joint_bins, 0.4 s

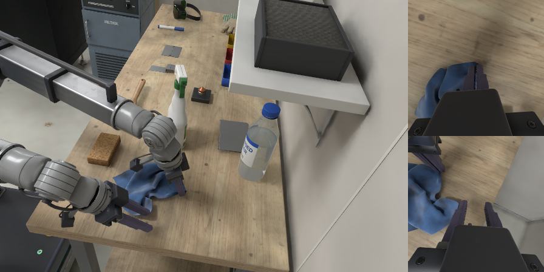R joints 11 72 72 25 -57 -41, 726 -218 63, 60 25 -76, 38 -92 0, 32. L joints -22 168 168 -11 -79 47, 789 -82 15, 24 11 -96, 41 -91 0, 2. Torso joints 656. Camera 837 -596 714, -1 73 -68, 99 12 12

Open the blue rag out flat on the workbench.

128 128 128 128 128 128 102 134 107 107 143 171 141 0 128
